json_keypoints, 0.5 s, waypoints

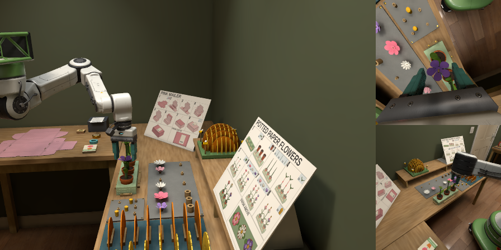R 535 -346 929, 0 0 -100, -12 99 0, 65. Base. Camera -579 -1016 1445, 90 32 -29, 33 -94 -1
{"arm": {"points": [534.9, -346.5, 1049.4, 540.2, -388.4, 929.3, 530.3, -304.0, 929.4]}, "base": [0.0, 0.0, 0.000]}

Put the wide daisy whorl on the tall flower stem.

{"arm": {"points": [539.4, -351.0, 1075.1, 544.4, -394.6, 955.0, 534.9, -306.9, 955.2]}, "base": [-0.1, 0.0, 0.000]}
